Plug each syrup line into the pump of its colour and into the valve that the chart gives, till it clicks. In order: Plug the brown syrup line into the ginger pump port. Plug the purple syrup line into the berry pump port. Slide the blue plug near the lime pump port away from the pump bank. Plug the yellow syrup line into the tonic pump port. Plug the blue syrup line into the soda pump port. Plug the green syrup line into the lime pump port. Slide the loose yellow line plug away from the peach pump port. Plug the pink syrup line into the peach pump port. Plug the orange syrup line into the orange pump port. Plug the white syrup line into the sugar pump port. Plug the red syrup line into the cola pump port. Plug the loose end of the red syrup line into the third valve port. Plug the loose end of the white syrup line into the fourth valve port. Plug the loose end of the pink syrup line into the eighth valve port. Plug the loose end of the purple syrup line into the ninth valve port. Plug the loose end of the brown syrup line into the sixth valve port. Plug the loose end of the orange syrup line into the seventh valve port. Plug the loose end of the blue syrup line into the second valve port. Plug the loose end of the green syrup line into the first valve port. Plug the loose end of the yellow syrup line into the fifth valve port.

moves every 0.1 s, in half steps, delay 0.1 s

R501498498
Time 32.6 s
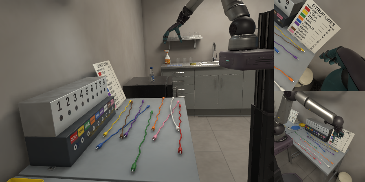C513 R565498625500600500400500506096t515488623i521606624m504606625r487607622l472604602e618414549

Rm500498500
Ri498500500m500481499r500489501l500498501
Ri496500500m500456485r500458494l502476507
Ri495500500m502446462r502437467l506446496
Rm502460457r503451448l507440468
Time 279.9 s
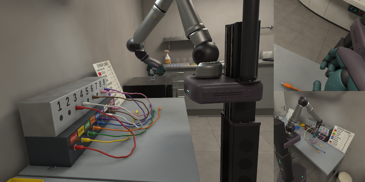C513 R525549548506596528598500480015t517526607i517568607m507543574r490540566l479539560e550438511

B501512500
hold
hold
hold
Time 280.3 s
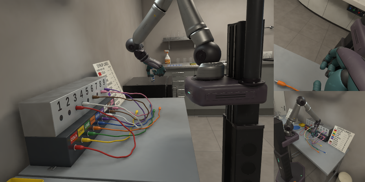C513 R525549544506596527598500480015t517526607i517568607m507543574r490540566l479539560e548439504

hold
hold
hold
hold
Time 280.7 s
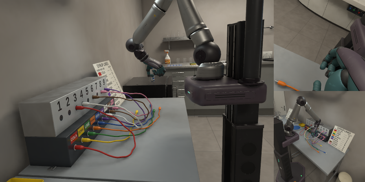C513 R524549544506596527598500480015t517526607i517568607m507543574r490540566l479539560e549438504

R502508504500490500500t500505500i500496501
R503516509498480499500
R503526517498468499500i500495500
R504532522497460498500i501494500
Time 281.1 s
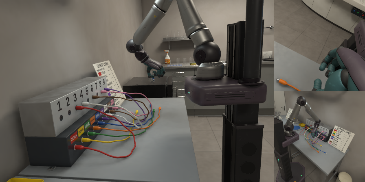C513 R525551545504596527599499488009t517530607i517565608m507543574r490540566l479539560e548439504

R505536525497456498500t500501500
R505538525497456498500t500502500i501495500
R505538525498456499500t500503500i500495500
R503536524498456499500t500503500i500495500
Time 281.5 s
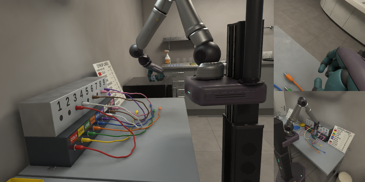C513 R525558550498597525599498515004t517532607i519558608m507543574r490540566l479539560e547440506

R505536525497454498500t500504500i500495500
R505536525497454498500i501495499m499501501
R505538525497454498500t500503499
R506538523498456499500t500503499
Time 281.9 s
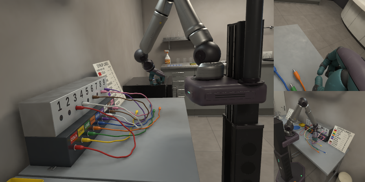C513 R525565554493597522590497543000t517536607i519552608m506543574r490540566l479539560e546441508

R503536524498456499500t500503500i500499500
R503536524497456498500t500504500
R503536524497456498500t500505500
R504536527498456499500t500502499i500498499
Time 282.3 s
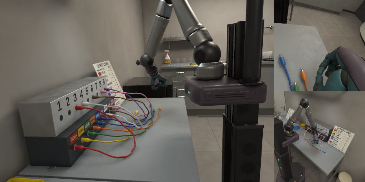C513 R525572559489598517575497566000t517539607i519552608m506544574r490540566l479539560e545443511

R504536527498456499500t501507495i501492495m500500498r500500498l500501498
R503536524498454499500t502513491i503486491m500500497r500500497l501500497
R503538524497454498500t503518488i504483488m500500497r500500497l501500497
R503542524496456499500i504484488m500500497r500500497l501501497
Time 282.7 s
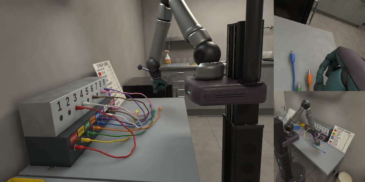C513 R525579563485598512553498585000t517541606i519550607m506544572r490540564l479539558e543446515

R502548526497456498500m500500497r500500497l501500497e507532555
R502556523498458499500i503485489m500500497r500500497l500500498
R502574518498464499500t503517488m500500497r500500497l500500498
R501588513499472502500m500500497r500501497l500500498
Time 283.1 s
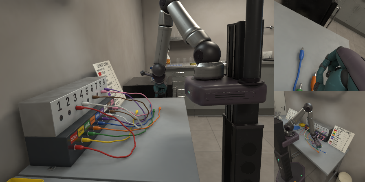C513 R525588568485599505528499596000t517541606i520550608m506544568r490540560l479539554e543451524

R500590507499484502500t503517489m500500497l500501498
R502580501t503516489i503486489m500500497
R517558497m500501498r499501499l500501499
R534538492r499502499l500501499e521540541
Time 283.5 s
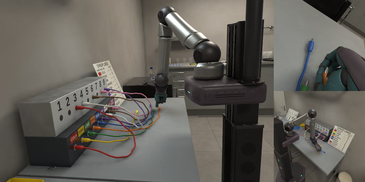C513 R525604569484599502519501598000t517541606i520550607m506544564r490541557l479541552e542465538

R554516491t503517489m500501499
R563500489t503516489
R547474491502506501500t502510494i502493493m500500502r500500502l500500501
R523452494502516501500t500497498i499506498m500498507r500499504l501497503
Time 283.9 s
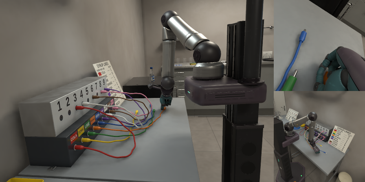C513 R534607568484599503519500598000t517541606i519550607m506545563r490542557l478541551e548470544

R507450497502528501500t500487500i498516500m500499509r500498508l500499504
R502460497502538501500t500486502i498516501l500499503
R505472496501542503500t500489502m500500504r500499505l500500502
R505476496501544503500t500495500m500500502l501500502
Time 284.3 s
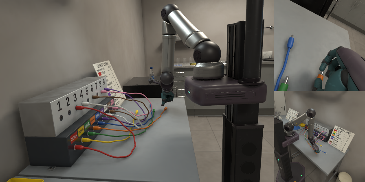C513 R536599567484598507537499593011t517529607i518566607m506544572r490540564l478540556e547462538

R508478496501546503500e482484473
R505480496502546501500l500500502e484486477
R505482496502544501500l500500502
R502486497502544501500
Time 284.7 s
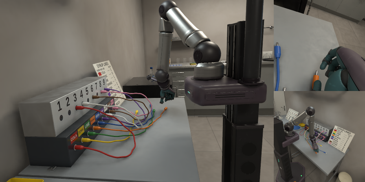C513 R537595567485598512562500579015t517526606i517568607m506544574r490540566l478540558e544459533

R502488497503544502500
R502492497502546501500
R502494497502546501500
R502498497502546501500
